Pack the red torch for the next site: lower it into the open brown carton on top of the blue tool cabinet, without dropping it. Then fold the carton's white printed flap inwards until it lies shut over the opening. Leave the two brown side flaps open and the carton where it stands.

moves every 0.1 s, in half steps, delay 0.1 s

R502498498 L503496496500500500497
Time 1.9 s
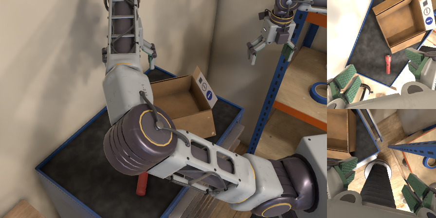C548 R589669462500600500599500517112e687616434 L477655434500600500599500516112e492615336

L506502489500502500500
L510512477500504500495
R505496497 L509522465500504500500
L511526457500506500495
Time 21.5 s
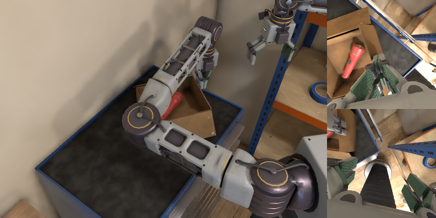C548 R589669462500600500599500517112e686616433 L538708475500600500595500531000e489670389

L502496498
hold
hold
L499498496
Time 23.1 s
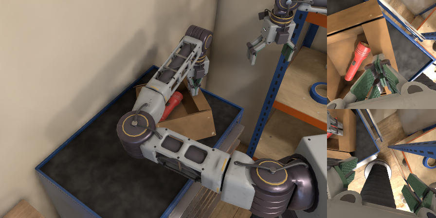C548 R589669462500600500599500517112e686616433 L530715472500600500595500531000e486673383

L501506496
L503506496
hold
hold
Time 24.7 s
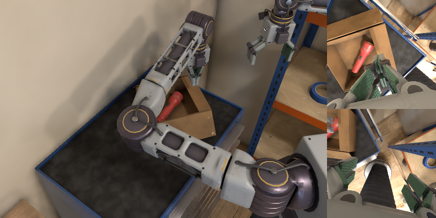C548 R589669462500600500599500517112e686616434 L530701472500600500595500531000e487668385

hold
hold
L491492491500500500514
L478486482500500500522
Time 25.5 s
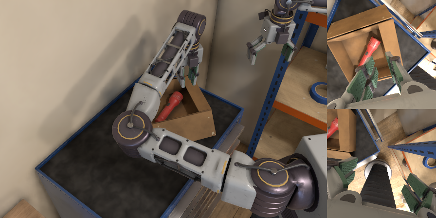C548 R589669462500600500599500517112e686616434 L521697467500600500595500531038e483667378

L454476471
L452476470500500500527
L452474468
L451474466500500502525
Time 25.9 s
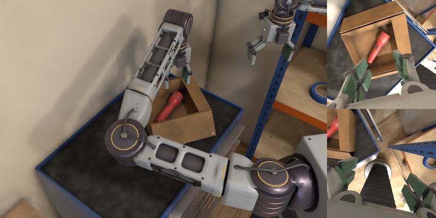C548 R589669462500600500599500517112e686616434 L511693461501600500595499531071e481667371

L453474466e491490468
L456476469500500500521e492488472
L460478471
L463482476500500500515
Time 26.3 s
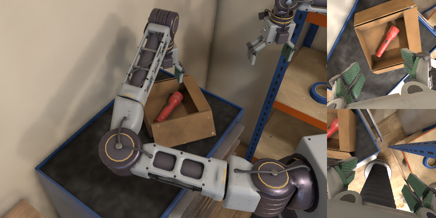C548 R589669462500600500599500517112e686616434 L501688454500600500595500531102e478665363

L469484479
L476486482
L490490488
L499494496
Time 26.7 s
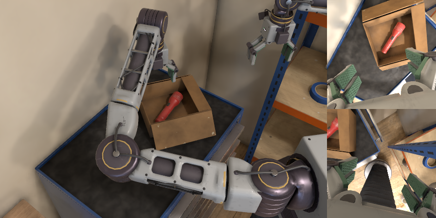C548 R589669462500600500599500517112e686616434 L494686450500600500595499531112e477664358

hold
hold
hold
hold
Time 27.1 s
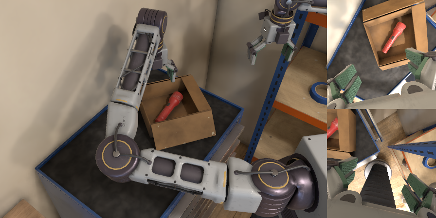C548 R589669462500600500599500517112e686616434 L494685450500600500595500531112e477664358

hold
hold
hold
hold
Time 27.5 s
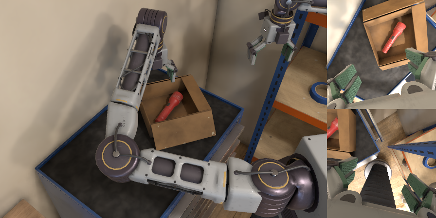C548 R589669462500600500599500517112e686616434 L494685450500600500595500531112e477664358

hold
hold
hold
hold
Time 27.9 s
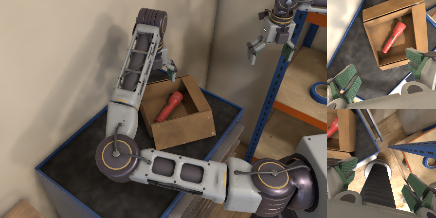C548 R589669462500600500599500517112e686616434 L494685450500600500595500531112e477664358

hold
hold
hold
hold
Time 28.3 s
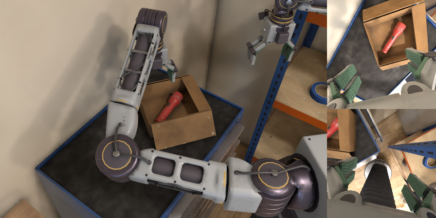C548 R589669462500600500599500517112e686616434 L494685450500600500595500531112e477664358

done
